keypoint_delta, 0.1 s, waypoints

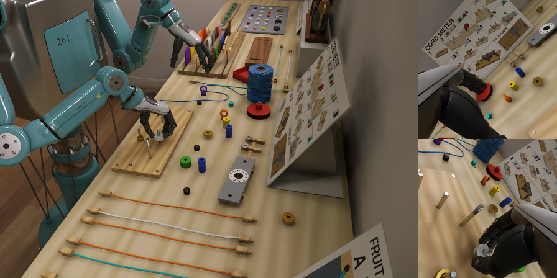R -156 594 844, -1 100 0, 96 1 29, 21, tips 15 28 124, 21 63 126, 4 66 126. L -64 462 1020, 0 100 0, -95 0 31, 96, tips 15 12 123, 21 -106 124, 4 -106 125. Base. Camera 643, -1 59 81, 100 1 0

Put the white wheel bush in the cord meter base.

R500510501514501502486501494t501510497i499494498m500496498 B500500500
